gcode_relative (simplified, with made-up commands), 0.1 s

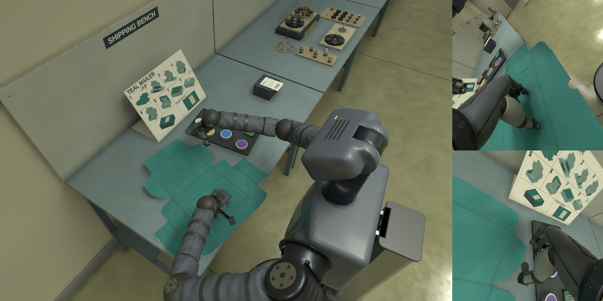R 645 -299 96, -12 6 -99, 89 -44 -14, 27, tips 16 17 107, 16 76 107, 6 43 74, -10 40 66, -21 39 60. L 418 -75 18, 15 -3 -99, 11 99 -1, 46, tips 13 -3 126, 15 -83 129, 6 -45 63, -10 -43 56, -22 -42 51. Base. Camera 107 454 1152, 30 -56 -77, -88 -47 -1

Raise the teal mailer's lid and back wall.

T1 G91 G1 X9.7 Y-4.3 Z-19.9 A-0.2 B-0.6 C0.0 S26.9
T2 G91 G1 X0.0 Y0.0 Z0.0 A0.0 B0.0 C0.0 S31.5
